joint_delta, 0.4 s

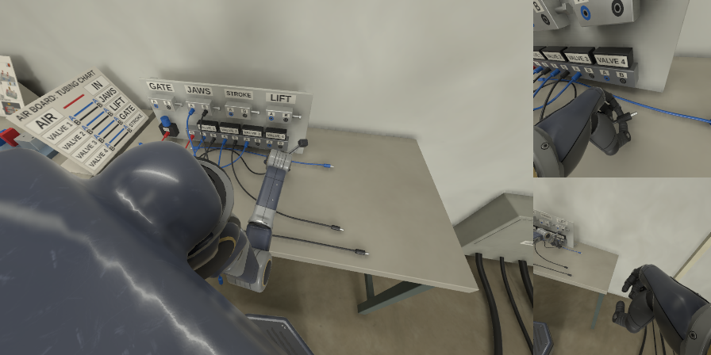R joints 85 85 -44 61 119 -109 -33, 381 -474 1271, 1 45 -90, 82 51 26, 10, tips 17 29 106, 18 64 108, 6 44 74, -10 40 66, -21 39 59. L joints 5 17 29 86 -20 -58 56, 518 463 886, 44 -8 -90, -20 -98 0, 2, tips 18 -34 106, 19 -58 108, 7 -45 63, -10 -42 56, -22 -42 51. Torso joints 659. Base. Head 50 50. Camera 82 58 1516, 41 49 -77, 77 -64 0

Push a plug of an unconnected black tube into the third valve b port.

R500500500500500500500499t500501499i500500500m500500500r500500500l500501499 L490515524502376450666498t501491496i502510494m500500500r499499500l501501500 B500500500 E499500
